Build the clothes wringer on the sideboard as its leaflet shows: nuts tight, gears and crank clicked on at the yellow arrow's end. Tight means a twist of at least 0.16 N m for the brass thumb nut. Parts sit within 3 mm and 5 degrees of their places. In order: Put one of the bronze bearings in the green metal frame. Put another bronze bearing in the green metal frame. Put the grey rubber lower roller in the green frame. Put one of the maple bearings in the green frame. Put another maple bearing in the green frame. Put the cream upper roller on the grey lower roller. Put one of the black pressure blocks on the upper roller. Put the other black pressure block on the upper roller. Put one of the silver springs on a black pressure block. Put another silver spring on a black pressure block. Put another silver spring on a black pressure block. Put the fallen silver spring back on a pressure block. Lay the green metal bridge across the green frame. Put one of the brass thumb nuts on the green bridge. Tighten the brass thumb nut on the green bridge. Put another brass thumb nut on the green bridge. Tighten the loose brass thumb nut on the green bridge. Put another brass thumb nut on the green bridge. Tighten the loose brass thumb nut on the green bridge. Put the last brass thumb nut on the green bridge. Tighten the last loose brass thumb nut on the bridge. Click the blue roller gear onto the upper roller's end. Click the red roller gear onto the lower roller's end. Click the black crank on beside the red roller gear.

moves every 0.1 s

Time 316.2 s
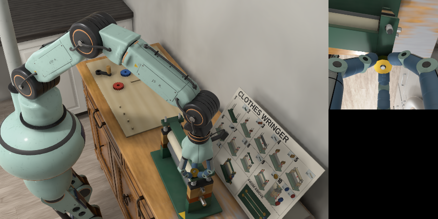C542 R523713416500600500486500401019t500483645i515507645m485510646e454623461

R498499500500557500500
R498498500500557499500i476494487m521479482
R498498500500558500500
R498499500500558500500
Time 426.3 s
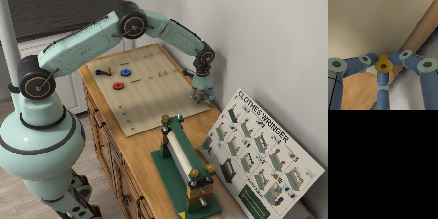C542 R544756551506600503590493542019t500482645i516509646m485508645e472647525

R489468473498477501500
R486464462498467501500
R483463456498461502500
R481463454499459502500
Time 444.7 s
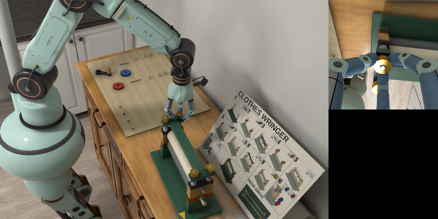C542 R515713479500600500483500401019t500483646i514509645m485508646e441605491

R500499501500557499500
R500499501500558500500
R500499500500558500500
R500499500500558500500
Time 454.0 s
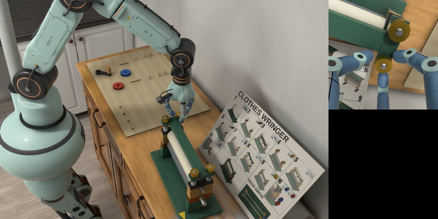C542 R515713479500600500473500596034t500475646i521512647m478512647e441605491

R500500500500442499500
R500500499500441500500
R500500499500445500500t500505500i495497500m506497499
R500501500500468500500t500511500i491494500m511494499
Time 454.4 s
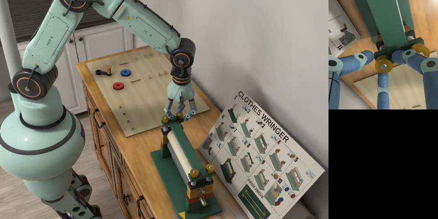C542 R515713479500600500412500547029t500477646i519511647m481511647e441605491

R500500500500491500500t500509500i494496500m508496500
R500500501500502500500t500505498i493496497m507496497
R500500500500508500500t500510494i484491490m516491490
R500500500500526500500t500516490i477487484m522487484
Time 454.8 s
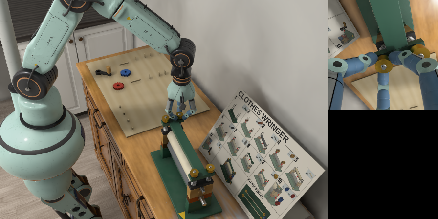C542 R515713479500600500415500553020t500482646i516508646m485509646e441605491

R500500500500544499500t500513493i482491489m517490489
R500499500500552499500i480491488m518489489
R500499500500553500500t500515492i478491486m519487487
R500499500500553500500t500517491i475490484m522486485
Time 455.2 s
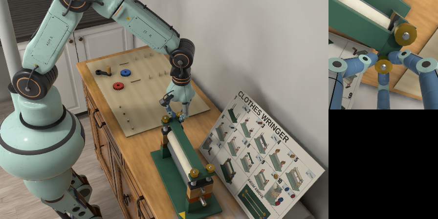C542 R514713479500600500476500597019t500482645i516507646m485509646e441605491

R500499500500554500500t500518490i474489483m523485484
R500499500500554500500i474489484
R500499500500554500500
R500499500500554500500
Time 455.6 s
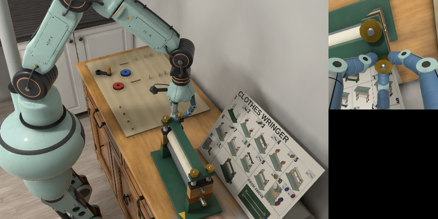C542 R514713479500600499555500584019t500483645i516507646m485509646e441605491

R501499500500554500500
R501499500500552500500
R501499500500553500500i474490484
R501499499500553500500
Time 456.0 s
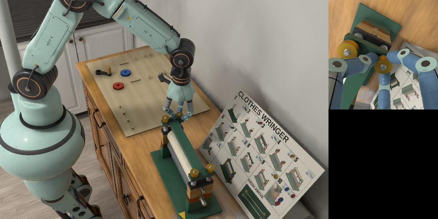C542 R514713479499600499598501519018t500483645i517504645m487511645e441605491

R501499498500553499500i473494484m521482484
R501499498500554499500i471497484m519480484
R501499497500550500500i469500484m516478485
R501499497500532500500i468502484m514476485
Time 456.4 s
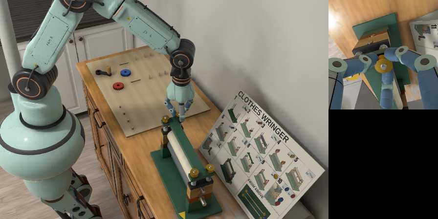C542 R514713479499600500586501448019t500483645i519499645m492514645e442605491

R502499497500512499500
Rt501517491i467506485m512473485
Rt501517490i467508484m512472484
Rt501513493i473505489m511479488
Rt500505498i492499497m504494497
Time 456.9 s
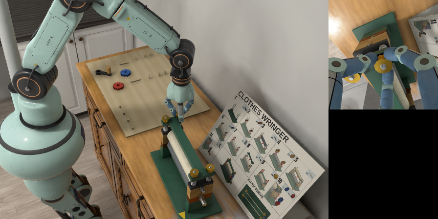C542 R514713479500600500584500445020t500482645i519499645m492514644e442605491

Rt500499500i501500500m499501500
R501499498t500497500i502502500m497502500
R501499499500501500500t500496499i503505500m495503500
R501500499t500493500i504510500m489502501
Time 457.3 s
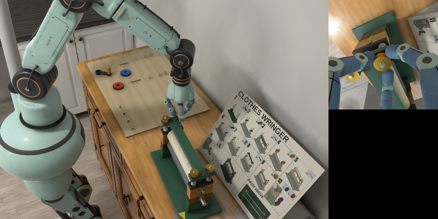C542 R515713478500600500583500444028t500477645i523500645m489516644e441605491

Rt500492501i505511501m489500502
Rt500495501i501511501m491498502
Rt500500501i499507501m494498501
R499499501i498504501
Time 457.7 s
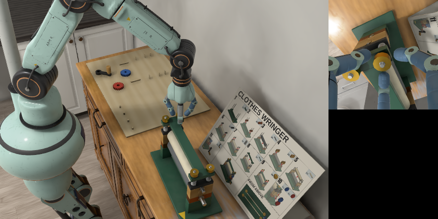C542 R515713478500600500583500444038t500472646i525512646m478514646e442605491

R500498501
hold
R500500500i499501500
hold
hold
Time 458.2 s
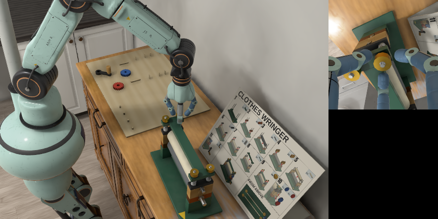C542 R515713478500600500583500444038t500473647i524514647m477514646e441605491

R500486500
R499473501t500499500
R496474507
R492485516500501500500t500498500i501500500m498501500
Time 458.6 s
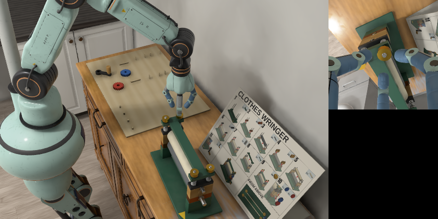C542 R514704480500600500583500444039t500472647i524514647m477514646e437603492

R486500531500503500500t500499500
R480512543500504500500t500498500i502501500m498501500
R477517550500505500500
R475518554501505500500t500498500i502502500m498501500
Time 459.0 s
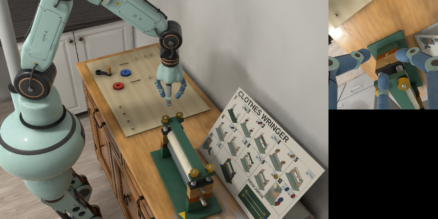C542 R505709499500600499579499439043t500470647i525514647m475515646e432600498

R475518555501505500500i502501500
R475519557501505501500t500498500i502501500m497501500
R475519556501505501500
R475518554501505500500t500497500i502501500m498501500
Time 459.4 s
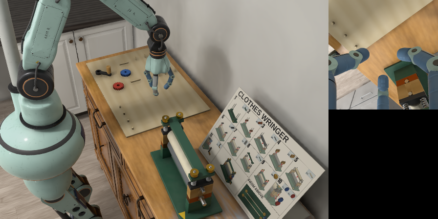C542 R494717524500600499574499433047t500468647i527516647m472516646e429599506

R474518555501505500500t500498500
R474519556501505500500t500497500i502501500m498501500
R475519556501505500500i502501500
R475519555501505500500t500498500i502501500m498502500
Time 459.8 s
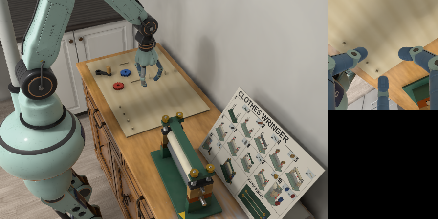C542 R483725548501600499569499428052t500465647i529517647m471517646e429601516

R475520555501505501500i502501500
R476519555501505501500t500498500i502501500m498501500
R475519556501505500500i502501500m498501500
R474519556501505500500t500498500i502501500m498501500
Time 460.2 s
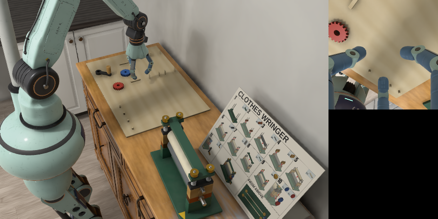C542 R472733572500600499563499423057t500463647i531518647m469518646e430606529

R475519555501505500500t500498500i502501500m498501500
R475519556502505500500t500497500i502501500m498501500
R475519556502505500500t500498500i502501500
R475519554501505500500t500498500i502501500m498501500
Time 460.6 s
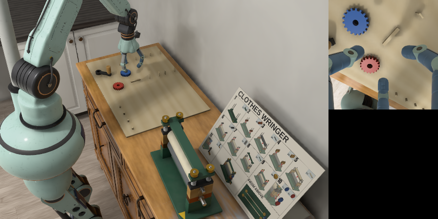C542 R461742596500600499557499418062t500461647i533519647m467519646e429614544

R478521545501504500500
R483522534501503500500
R490520519
R496516507
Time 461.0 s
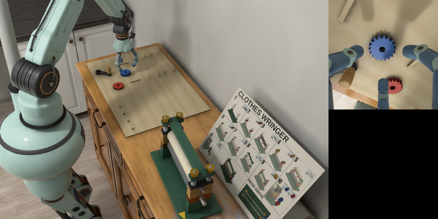C542 R454750608501600499554499416064t500460647i534520647m466520646e428623556

R499509502
hold
hold
hold
R501508500500500501500
